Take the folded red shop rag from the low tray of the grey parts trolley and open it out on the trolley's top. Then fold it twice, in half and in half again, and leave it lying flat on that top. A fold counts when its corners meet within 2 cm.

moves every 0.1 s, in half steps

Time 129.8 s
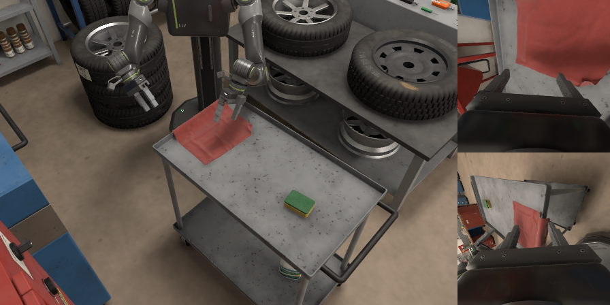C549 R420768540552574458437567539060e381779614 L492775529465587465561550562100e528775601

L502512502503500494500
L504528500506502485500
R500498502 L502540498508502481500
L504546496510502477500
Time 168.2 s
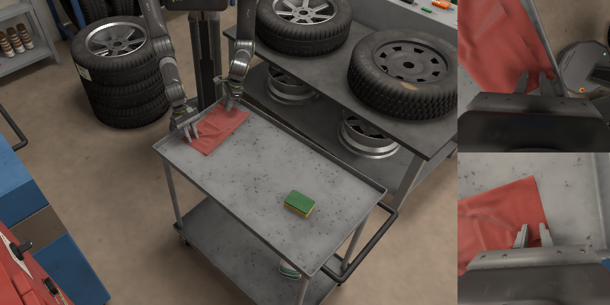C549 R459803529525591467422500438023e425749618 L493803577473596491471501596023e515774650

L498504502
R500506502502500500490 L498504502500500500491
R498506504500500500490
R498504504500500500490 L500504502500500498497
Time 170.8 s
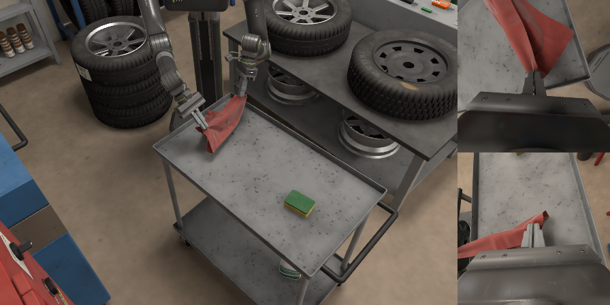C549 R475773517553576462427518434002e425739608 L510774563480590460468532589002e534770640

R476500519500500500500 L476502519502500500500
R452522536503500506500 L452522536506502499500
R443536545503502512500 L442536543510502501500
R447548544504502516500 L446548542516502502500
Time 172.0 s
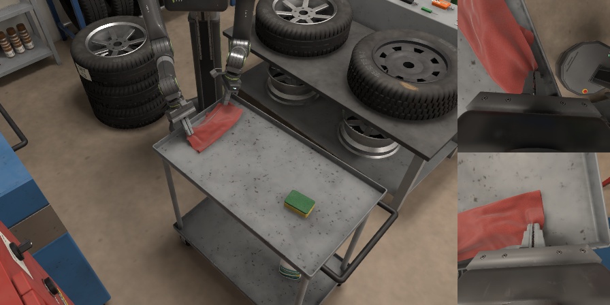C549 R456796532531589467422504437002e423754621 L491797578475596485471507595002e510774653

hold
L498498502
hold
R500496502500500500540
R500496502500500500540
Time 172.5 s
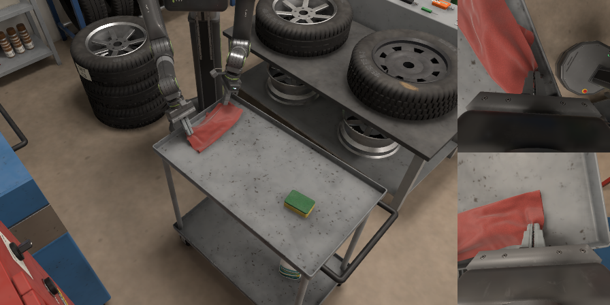C549 R456796531531589467422504437002e423754621 L491797578475596485471507595002e510774652

R500494502500500500540
R498492502500500500540
R494486505504504498530
R487478506509508495500
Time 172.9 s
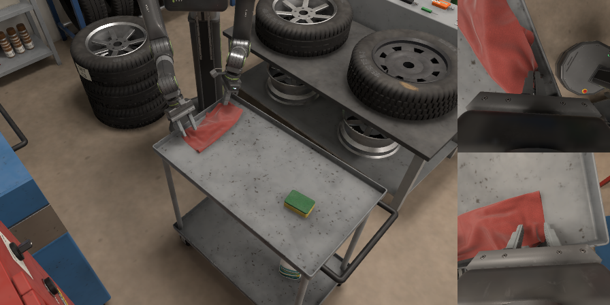C549 R456794532532589469421507439042e423753621 L491797578475596485471507595002e510774652

R479468506515512494500 L500492500498500502500
R471460507521516494500 L500478496494498503500
R471456507525520491500 L499462492490496503500
R473458507527520489500 L499452490489494505500
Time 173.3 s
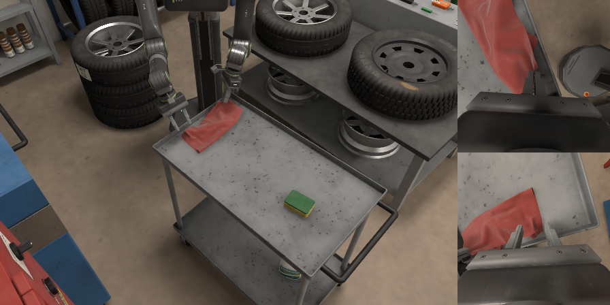C549 R450785533534592479415521452045e418750616 L491791576473594480468511594002e510774652

R475464507527520491500 L501448488489494505500
R479472506527520491500 L503446488487494506500
R485478508527520489500 L503444488487494506500
R485478508525520489500 L501444488487494506500
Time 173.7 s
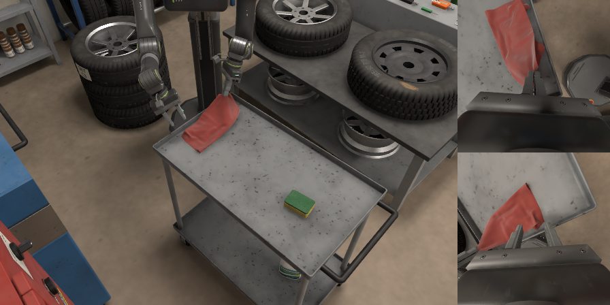C549 R445780534539592493411536472045e412745609 L492779573471591469463519591002e513774649

R485478506525520491500 L499444488487494508500
R485478506527520491500 L501446488489494507500
R484476504527520491500 L500446486491496507500
R484478504525520491500 L496446484493496509500
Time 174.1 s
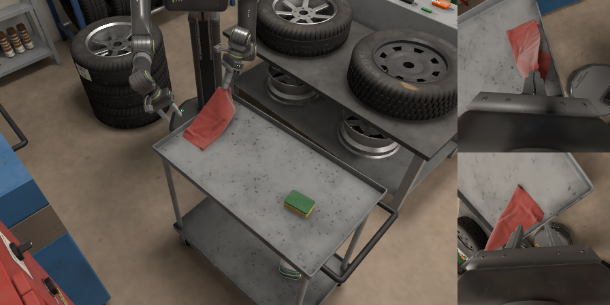C549 R442775534545589505411545495045e407739604 L492767570467586461458524588002e516772643

R487478506525520489500 L496446482495496511500
R485476506527520489500 L496446482497498512500
R485476506527520491500 L494446483497498512500
R487476506525520491500 L494446483497498512500
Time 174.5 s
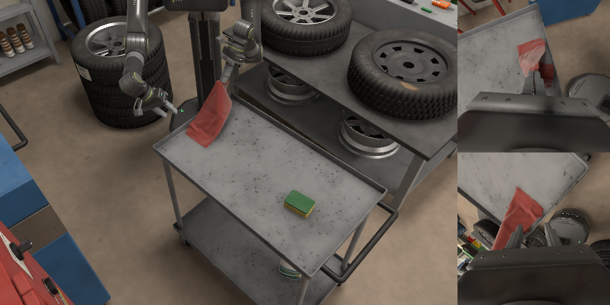C549 R439770535553583515416551519045e402733600 L491755565460582458454522586002e523768633

R489478505525520489500 L496446484497498512500
R487482506527522489500 L496446484497498512500
R489486507527520491500 L494446483497498512500
R491490507525520491500 L494448483497498512500
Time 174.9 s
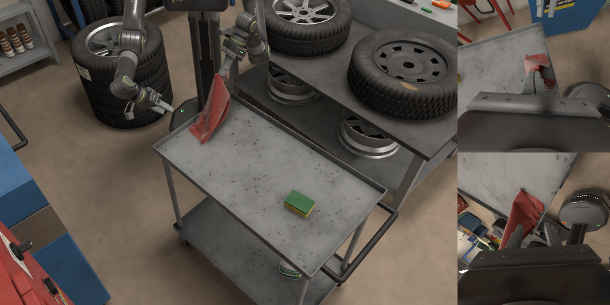C549 R436767535563575522425551542045e399728597 L490744561454577456451519585002e530763623

R493492509525520491500 L496446482497498512500
R493492509525520489500 L496446482497498510500
R493492509525520489500 L496446484497498510500
R493494509527520491500 L494446485497498512500
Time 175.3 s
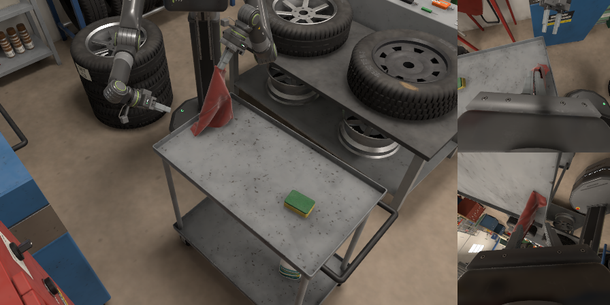C549 R435766536572565525437545563045e396725596 L489732557448572454448516584002e536755615

R493492509527520491500 L494446483497498510500
R493490509525522491500 L494446485499498510500
R491492509525522491500 L494446485499500510500
R491492509525520489500 L494446485499500508500
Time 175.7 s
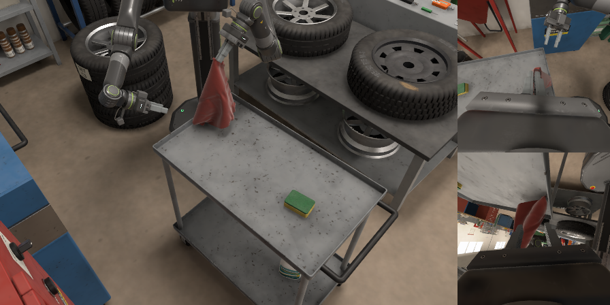C549 R433765536580554525452535580045e393722595 L488720552443568453446513583002e540747608

R493490509525520489500 L494446485499500508500
R493492509527520491500 L494446485499500510500
R493492511527520491500 L494446485501500510500
R493488511525520491500 L494448485501498508500
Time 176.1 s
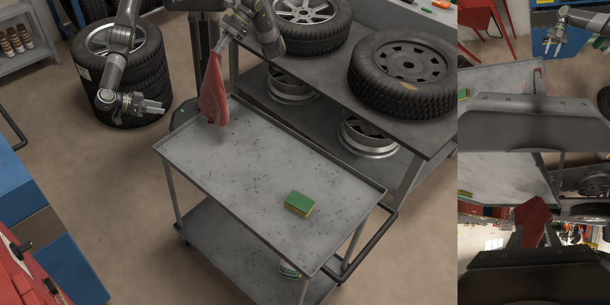C549 R432764536588543522467520592045e391721595 L486709548439564453446509583002e543738601

R491492511525520491500 L492456487499498508500
R493490509525520489500 L495464491499500506500
R495492509523518489500 L498478496
R495494509519516492500 L500490500
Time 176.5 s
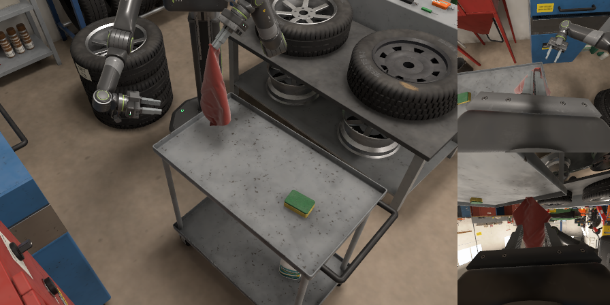C549 R430763536593533516482504598045e387728599 L485702546437562453445507583002e543733597

R497494508512510497500
hold
hold
hold
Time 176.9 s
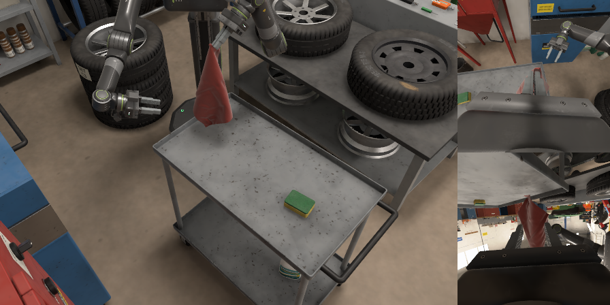C549 R430763536594531514485500599045e386731601 L486702546437562453445507583002e543733597

hold
hold
R501496510
L500498504
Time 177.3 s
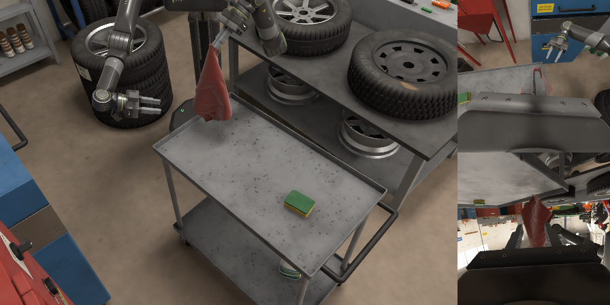C549 R430763537594531514485500599045e386732601 L486703546437562453445507583002e543733597

R501496510
hold
R501496506
hold
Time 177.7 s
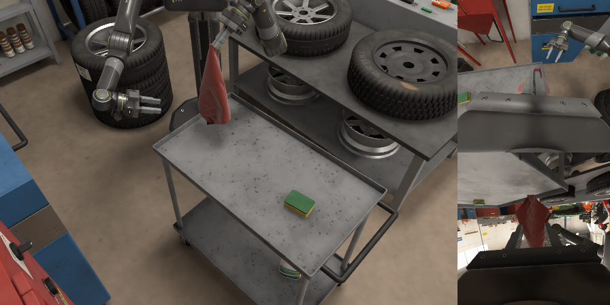C549 R430762537594531514485500599045e386733602 L486702546437562453445507583002e543733597

hold
hold
hold
hold
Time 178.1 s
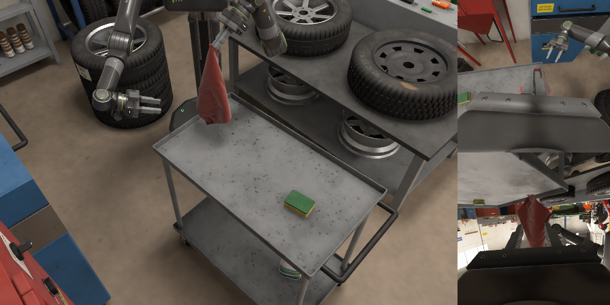C549 R430762537594531514485500599045e386732602 L486703546437562453445507583002e543733597

hold
hold
hold
hold
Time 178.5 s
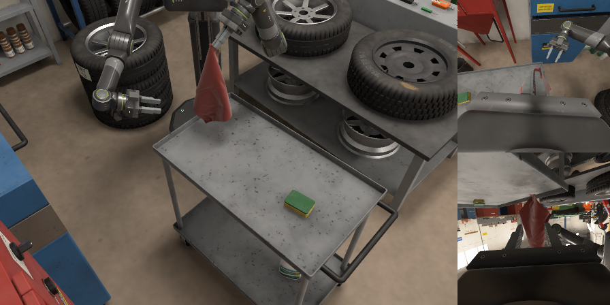C549 R430762537594531514485500599045e386732602 L486702546437562453445507583002e543733597

hold
hold
hold
hold
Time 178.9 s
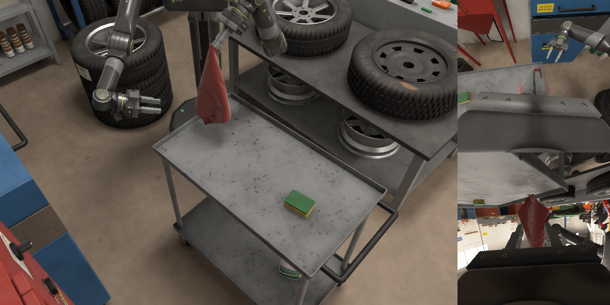C549 R430762537594531514485500599045e386732602 L486702546437562453445507583002e543733597

hold
hold
hold
hold
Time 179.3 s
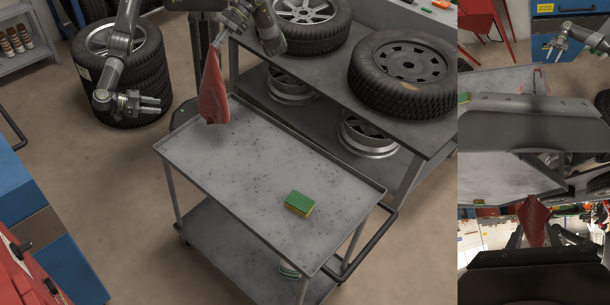C549 R430762537594531514485500599045e386732602 L486702546437562453445507583002e543733597

hold
hold
hold
hold
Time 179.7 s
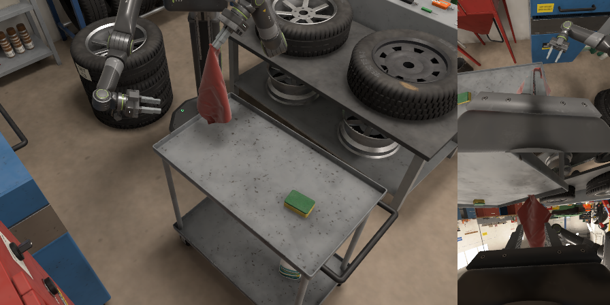C549 R430762537594531514485500599045e386732602 L486702546437562453445507583002e543733597

hold
hold
hold
hold
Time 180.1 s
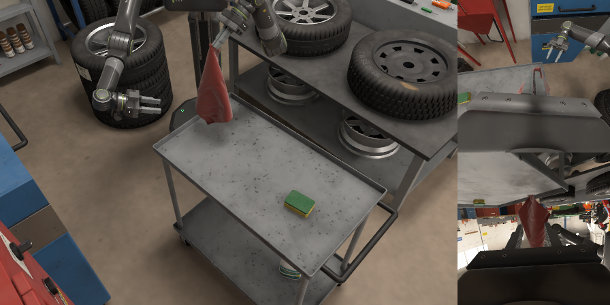C549 R430762537594531514485500599045e386732602 L486702546437562453445507583002e543733597

hold
hold
hold
hold
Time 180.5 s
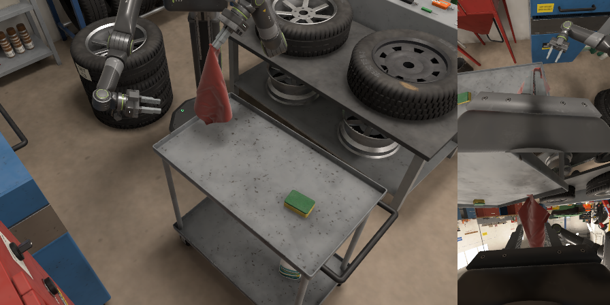C549 R430762537594531514485500599045e386732602 L486702546437562453445507583002e543733597

hold
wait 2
R505498511500506498500 L498498502500492504500
R512500521500510498500 L498498500499482506500
R515500530502512498500 L498498500497476506500
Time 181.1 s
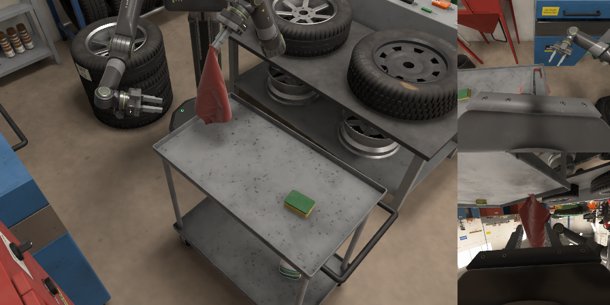C549 R432763539595531510490500599045e385739606 L485703545440560447438506578002e542734598

R518498532500512496500 L498496500497472508500
R520502534500514496500 L498498498499468508500
R522502532502516498500 L498500498499466508500
R522502532500516496500 L498498498497468508500
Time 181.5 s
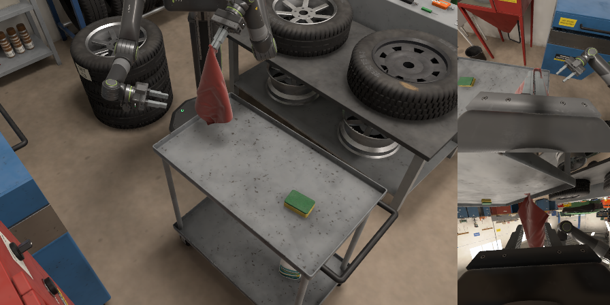C549 R436763546596529499501500600045e385752619 L485703545450555433420502560002e534739599

R522500534500514496497 L500498498497468508500
R520502534500514496500 L500498498497468508500
R520502534500516496496 L500498500497468508500
R522502534502516496500 L500498500497466510500
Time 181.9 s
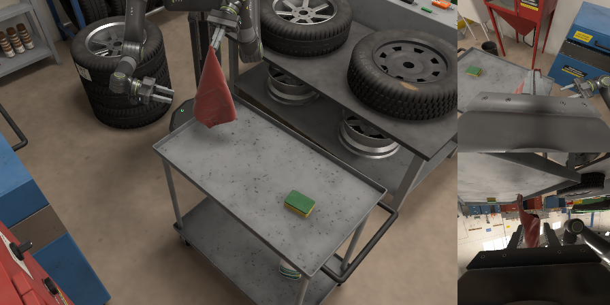C549 R440764552596527489512500599041e387762631 L485702544463551422409498542002e520744601

R522500532500514498500 L500498500499466510500
R519500530500514498500 L502498500499468508500
R517502530500514496500 L502500500497470506500
R515502527500512498500 L502500502497474506500
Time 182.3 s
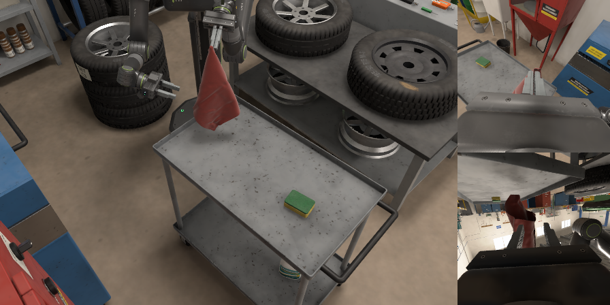C549 R444764559594525478523500597041e391769642 L485702543479548415402491519002e503747605

R514500521500508498500 L500498504499478506500
R509500511
R502500504500502500500
hold
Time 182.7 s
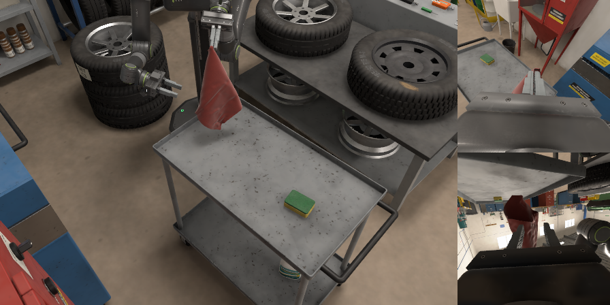C549 R446765561593524474527500596041e394771647 L485702544486547413401489509002e496747608

R502498502
L502498504
hold
R500498500
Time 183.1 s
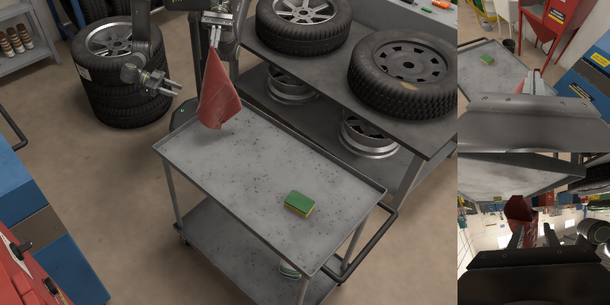C549 R446765561593524474527500596041e394771647 L485702544486547413401489509002e496747608

R500500498
hold
hold
hold
